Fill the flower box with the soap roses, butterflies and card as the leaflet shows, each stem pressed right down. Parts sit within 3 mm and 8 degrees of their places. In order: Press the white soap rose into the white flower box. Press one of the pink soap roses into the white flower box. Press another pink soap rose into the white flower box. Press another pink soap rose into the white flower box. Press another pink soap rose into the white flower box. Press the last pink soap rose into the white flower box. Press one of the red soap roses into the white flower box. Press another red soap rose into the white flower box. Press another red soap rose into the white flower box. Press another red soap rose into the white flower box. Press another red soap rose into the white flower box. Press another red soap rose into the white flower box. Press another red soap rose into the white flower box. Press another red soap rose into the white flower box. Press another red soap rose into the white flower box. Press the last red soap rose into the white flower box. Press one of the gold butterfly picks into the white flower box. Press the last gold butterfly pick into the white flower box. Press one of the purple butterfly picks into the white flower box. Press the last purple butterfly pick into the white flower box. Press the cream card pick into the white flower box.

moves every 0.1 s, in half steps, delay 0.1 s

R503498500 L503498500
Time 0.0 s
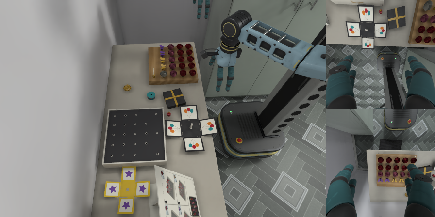C558 R542651491500600500508500400111t519434631i519566631m481566631r481434631e614621487 L550653382500600500493500600112t519566631i519434631m481434631r481566631e607592332

L503500502
L506508512504504501500
L512522527512510504500
R502500501 L520538546522518507500e522534504
L529552565530524510500e535550507
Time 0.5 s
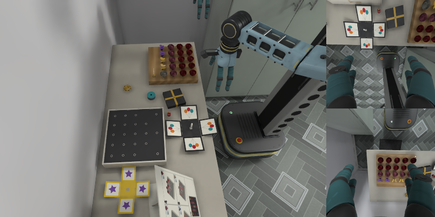C558 R542651491500600500508500400111t519434631i519566631m481566631r481434631e614621487 L550655384500600502495498600112t519566631i519434631m481434631r481566631e607592332

L540562583539530515500e548564509
L549566598547532521500e561570509
L557562606551532529500e577574508
L563554609555530537500e593576510
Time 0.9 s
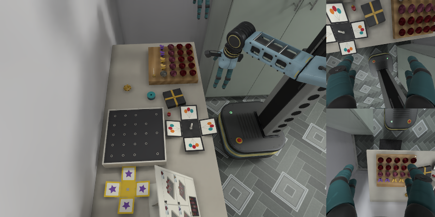C558 R541651491500600500508500400111t519434631i519566631m481566631r481434631e614621487 L557666401493596527515474595112t519566631i519434631m481434631r481566631e618605334

L568542605557526544500e610572511
L570528593557522551500e626566513
L575516577549514558500e640556514
L578506557541506562500e649542516
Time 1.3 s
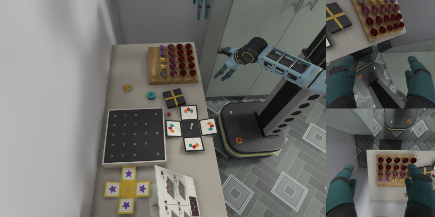C558 R541651491500600500508500400111t519434631i519566631m481566631r481434631e614621487 L566673417480581555536454581112t519566631i519434631m481434631r481566631e632615335

L579496535531498564500e655526515
L579486512523490565500e655508515
L577478491513484565500e652492515
L573474473503480562500
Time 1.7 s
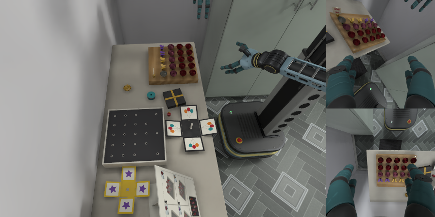C558 R542651491500600500508500400111t519434631i519566631m481566631r481434631e614621487 L580672425452553570556457571112t519566631i519434631m481434631r481566631e665620339

L569470459494476558500
L565468451488476552500
L562468449483476545500
L556470450482478539500e584454512
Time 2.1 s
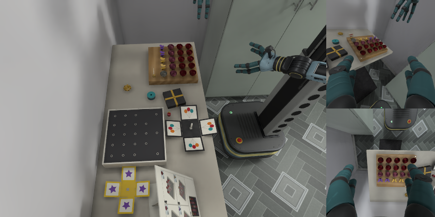C558 R542651491500600500508500400111t519434631i519566631m481566631r481434631e614621487 L590667419431537562558477578112t519566631i519434631m481434631r481566631e681615340

L547474455483482532500
L538480464485484523500
L525486474489488514500
L515492487494494508500
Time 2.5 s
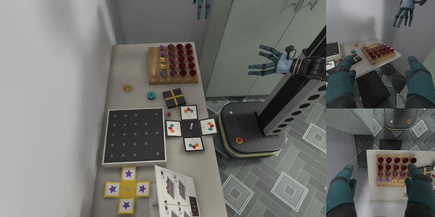C558 R542651491500600500508500400111t519434631i519566631m481566631r481434631e614621487 L598662410418527550551497586112t519566631i519434631m481434631r481566631e696607342

L506496495
hold
hold
hold
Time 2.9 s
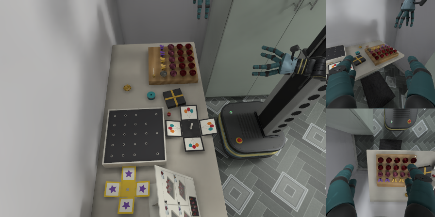C558 R541651491500600500508500400111t519434631i519566631m481566631r481434631e614621487 L599661409416526548550500587112t519566631i519434631m481434631r481566631e696606342

hold
L504498501
hold
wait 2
B500501500
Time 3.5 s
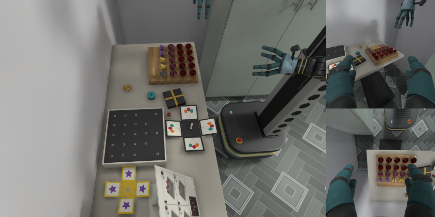C558 R542651491500600500508500400111t519434631i519566631m481566631r481434631e614621487 L600661409416526548550500587112t519566631i519434631m481434631r481566631e697606342

B501505500
R503498500 B503513500
B504523500
B506532500
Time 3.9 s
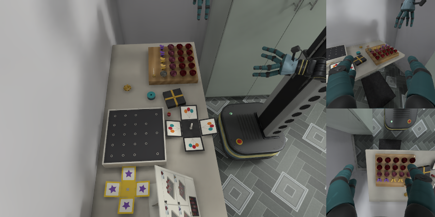C558 R541651487500600499508499400111t519434631i519566631m481566631r481434631e613621482 L599661405416526548549501587112t519566631i519434631m481434631r481566631e696606337

B508540499
B509547499
B510553500
B511558500
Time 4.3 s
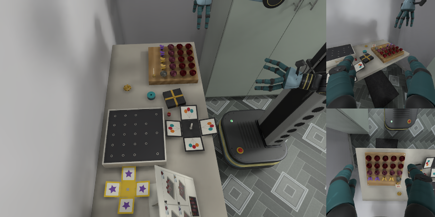C558 R539651466500600500508500400111t519434631i519566631m481566631r481434631e611621462 L597661384416526548550500587112t519566631i519434631m481434631r481566631e693606317

B511561499
B512563499
B512563500
B512563500
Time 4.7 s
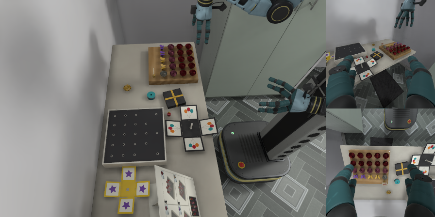C558 R536651442500600500507500400111t519434631i519566631m481566631r481434631e609621442 L594661360416526548550500587112t519566631i519434631m481434631r481566631e691606296

B511561500
B510557499
B509551499
B509545500
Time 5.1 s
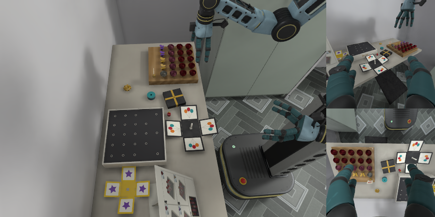C558 R533651416500600500507500400111t519434631i519566631m481566631r481434631e606621415 L591661333416526548550500587112t519566631i519434631m481434631r481566631e688606270

B508538500
B506531500
B504522500
B502512500
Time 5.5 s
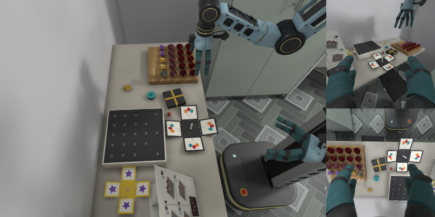C558 R531651400500600500507500400111t519434631i519566631m481566631r481434631e604621398 L589661318416526548550500587112t519566631i519434631m481434631r481566631e686606252

B502504501
B508499505
B518497513
B528497521
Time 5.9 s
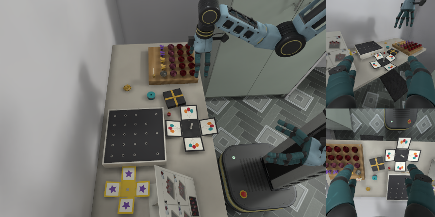C558 R529651398500600500508500400111t519434631i519566631m481566631r481434631e602621394 L588660316416526547549500587112t519566631i519434631m481434631r481566631e685606250

B538496528
B546496533
B551495538
B555495541
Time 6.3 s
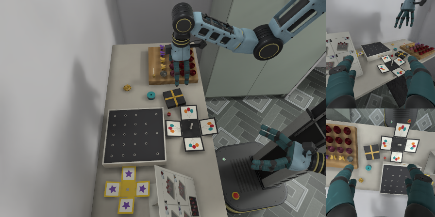C558 R502651384500600500519500402111t519434631i519566631m481566631r481434631e575621388 L569661309411526538540500592112t519566631i519434631m481434631r481566631e673606253

B557495542
B556495541
B553495539
B549496536
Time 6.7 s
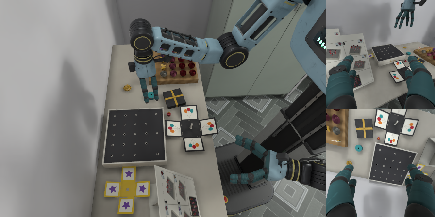C558 R476651367500600500529500404111t519434631i519566631m481566631r481434631e552621380 L551661300408526528529500596112t519566631i519434631m481434631r481566631e662606255

B543496531
B534496525
B525497519
B514499511
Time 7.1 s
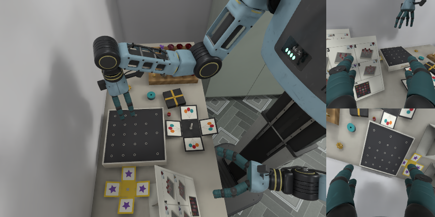C558 R457652351501600500538500407111t519434631i519566631m481566631r481434631e530621370 L537661290406526520521500598112t519566631i519434631m481434631r481566631e651606256

hold
hold
hold
hold
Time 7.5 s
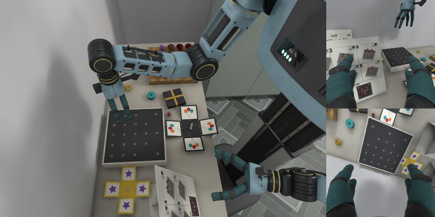C558 R456651349500600500539500408111t519434631i519566631m481566631r481434631e526621368 L537661289405526519520500598112t519566631i519434631m481434631r481566631e649606256

hold
hold
hold
hold
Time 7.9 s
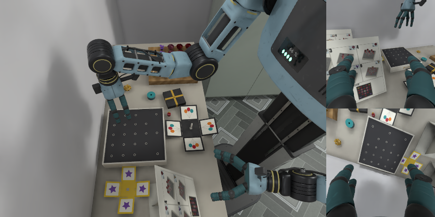C558 R455651348500600500539500408111t519434631i519566631m481566631r481434631e525621368 L536661289405526519520500598112t519566631i519434631m481434631r481566631e649606256

hold
R502500501 L502500501
R500508500e498508499 L500508500e500510500
R500518500e500520500 L500520500e500520500
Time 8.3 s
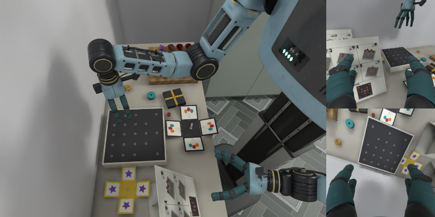C558 R455651349500600500539500408111t519434631i519566631m481566631r481434631e525621368 L536661289405526519520500598112t519566631i519434631m481434631r481566631e649606256

R502532501e500534500 L502532501e500532500
R502544501e500544500 L502544501e500544500
R502554501e502550501 L502554501e498552499
R503562500e503554502 L503562500e494556498
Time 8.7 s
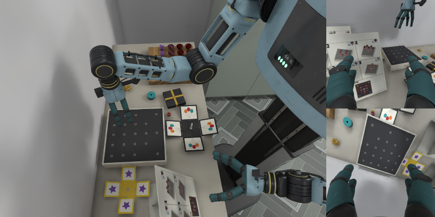C558 R455658349500600500539500408111t519434631i519566631m481566631r481434631e525626368 L536667289405526519520500598112t519566631i519434631m481434631r481566631e649611256

R503558500e502552501 L503560500e497554498
R502554501e502552501 L502554501e498552499
R502550501e500552500 L502550501e500552500
R502550501e500552500 L502550501e500552500
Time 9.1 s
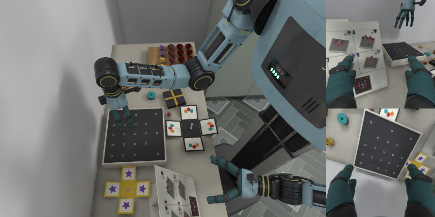C558 R455668348500600500539500408111t519434631i519566631m481566631r481434631e525635368 L536678289405526519520500598112t519566631i519434631m481434631r481566631e648621256

R502550501e500552500 L502552501e500552500
R502548501e500552500 L502550501e500550500
R502550501e500552500 L502550501e500550500
R502550501e500552500 L502550501e500550500
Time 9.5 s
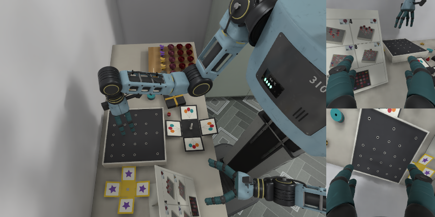C558 R455678348500600500539500408111t519434631i519566631m481566631r481434631e525646368 L536688289405526519520500598112t519566631i519434631m481434631r481566631e648632256

R502548501e500552500 L502548501e502550501
R503550500e500552500 L502550501e500552500
R503548500e500552500 L503550500e502550501
R502550501e500552500 L503552500e500552500
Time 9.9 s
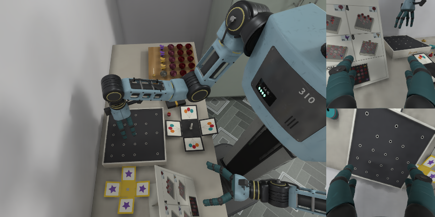C558 R455686348500600500539500408111t519434631i519566631m481566631r481434631e525653368 L536696289405526519520500598112t519566631i519434631m481434631r481566631e648639256

R502548501e500552500 L502550501e502550501
R502550501e500552500 L502550501e500552500
R502550501e500552500 L502550501e500552500
R502546501e498552499 L502546501e503550500
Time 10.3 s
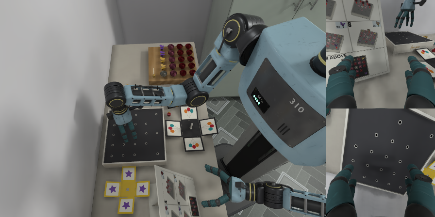C558 R455695348500600500539500408111t519434631i519566631m481566631r481434631e525662368 L536705289405526519520500598112t519566631i519434631m481434631r481566631e648648256

R502536501e497548498 L502536501e506544502
R502522501 L502524501
hold
hold
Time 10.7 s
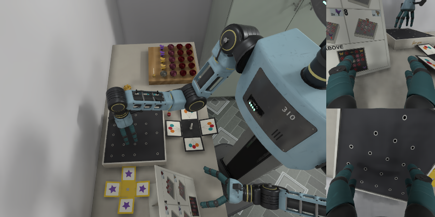C558 R455701349500600500539500408111t519434631i519566631m481566631r481434631e525670368 L536711289405526519520500598112t519566631i519434631m481434631r481566631e649656256

hold
hold
hold
Re491504528
Re479500564
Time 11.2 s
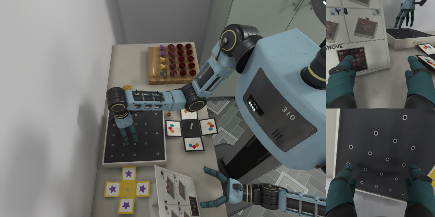C558 R455701348500600500539500408111t519434631i519566631m481566631r481434631e525671369 L536711289405526519520500598112t519566631i519434631m481434631r481566631e649656256

R502500501e468492591
Re464480600 L502498501
Re461468601
Re458458598
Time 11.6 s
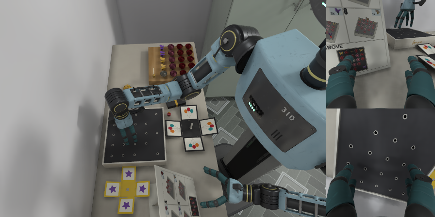C558 R455701348500600501539501408111t519434631i519566631m481566631r481434631e520669381 L536711289405526519520500598112t519566631i519434631m481434631r481566631e649656256

Re455448592
Re453438585
Re455430576
Re453424568
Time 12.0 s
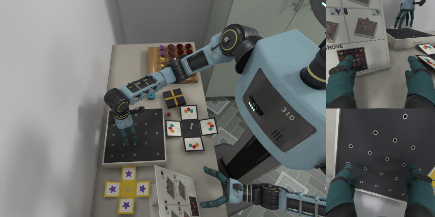C558 R455701348499600501539501408111t519434631i519566631m481566631r481434631e510658400 L536711289405526519520500598112t519566631i519434631m481434631r481566631e649656256

R505498504t500506500i500494500m500494500r500506500e458422558
R511496516498504499500t500512500i500488500m500488500r500512500e474434553
R519490532498506499500t500512500i500488500m500488500r500512500
R530482550498510499500t500511500i500489500m500489500r500511500
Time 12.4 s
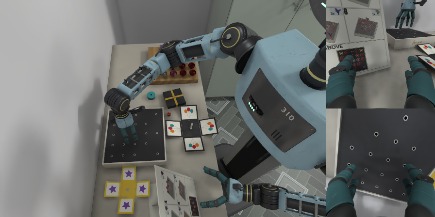C558 R456701351500600501537501407095t519445631i519556632m481556632r481444632e505647409 L536711289405526519520500598112t519566631i519434631m481434631r481566631e649656256

R537476566498512499500t500511500i500489500m500489500r500511500
R545470580498514499500t500511500i500489500m500489500r500511500
R549466588498516499500t500511500i500489500m500489500r500511500
R550464593498518499500t500511500i500490500m500490500r500511500
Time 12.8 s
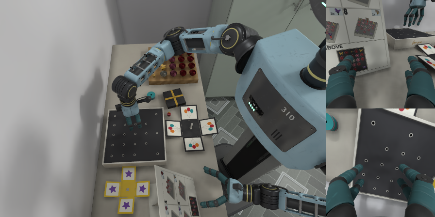C558 R462697361500600500531500405072t519457631i519545632m481545632r481455632e510642419 L536711289405526519520500598112t519566631i519434631m481434631r481566631e649656256

R550462596501518498500t500511500i500489500m500489500r500511500
R549462598501518498500t500510500i500489500m500489500r500511500
R550462596501518498500t500505500i500490500m500490500r500506500
R552462597500518497500t500504499i500495499m500495499r500505499
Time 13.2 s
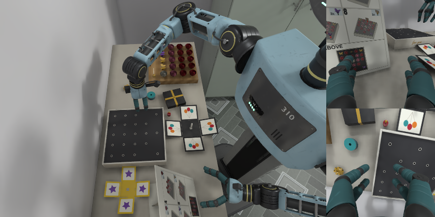C558 R470691378499600500520500402047t519469631i519533632m481533632r481467632e518627434 L536711290405526519520500598112t519566631i519434631m481434631r481566631e649656256

R552464597500518497500t500504499i500496499m500496499r500505499e549308518
R548466589500518497500t500509498i500489497m500489497r500513497
R540470576500516500500t500502500i500496500m500496500r500503500
R532478557500512500500t500497501i500501501m500501501r500499501
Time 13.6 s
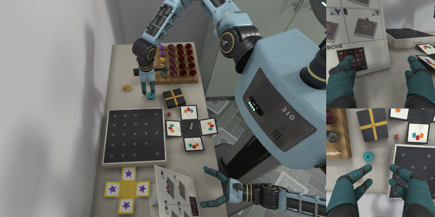C558 R479684396500600500509500400031t519477630i519524630m481524630r481476630e529590439 L536711289405526519520500598112t519566631i519434631m481434631r481566631e649656256

R524486541501508498500
R515492524
Ri500502500m500502500
Rr500499500
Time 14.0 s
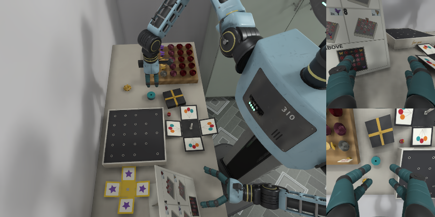C558 R483683402500600500505500400039t519472631i519527631m481527631r481473631e533584438 L536711290405526519520500598112t519566631i519434631m481434631r481566631e649656256

R500498500500500500500
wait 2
R501500498
hold
R504502505
R508506519
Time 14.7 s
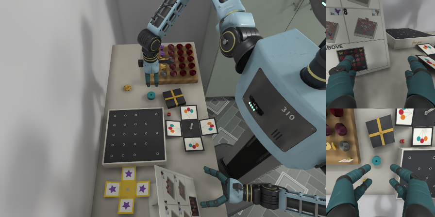C558 R482683402500600500505500400040t519472631i519528631m481528631r481472631e533584438 L536711290405526519520500598112t519566631i519434631m481434631r481566631e649656256

R518510536
R525516549
R530518563
R531522574
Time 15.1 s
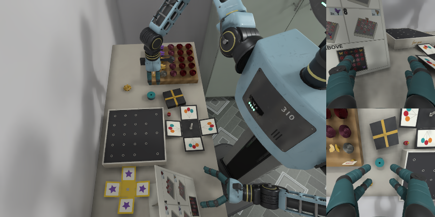C558 R485685407500600500505500400040t519472631i519528631m481528631r481472631e535581438 L536711290405526519520500598112t519566631i519434631m481434631r481566631e649656256

R534524584
R537528586
R535526582
R531522571
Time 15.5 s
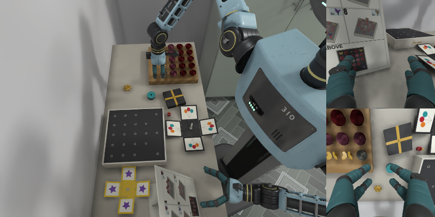C558 R491690423500600499505499400040t519472631i519528631m481528631r481472631e540578438 L536711290405526519520500598112t519566631i519434631m481434631r481566631e649656256

R526516558
R520510546
R514506528
R507502513
